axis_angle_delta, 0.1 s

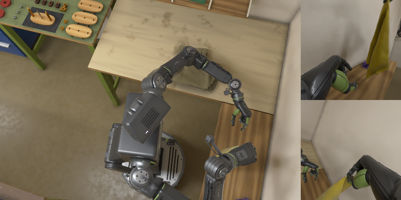R 464 -50 482, 30 28 -91, 82 41 40, 0, tips 14 39 123, 18 48 125, 6 45 62, -10 43 56, -22 42 51. L 493 132 188, -18 -75 -64, -79 50 -36, 24, tips 15 -20 125, 15 -74 125, 6 -43 75, -10 -40 67, -22 -39 59. Base. Camera 182 -315 1642, -11 35 -93, 99 13 -7

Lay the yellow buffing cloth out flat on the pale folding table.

right position: -0.3 -0.1 0.0; rotation: -0.09 0.14 0.99 7.1; thumb: 0.3 0.8 -0.2; index: 0.1 -0.9 -0.4
left position: 0.2 -0.2 -0.1; rotation: -0.68 0.72 -0.15 3.3; gripper: 2.4; thumb: 0.0 0.0 0.0; index: 0.0 0.0 0.0; middle: 0.0 0.0 0.0; ring: 0.0 0.0 0.0; little: 0.0 0.0 0.0
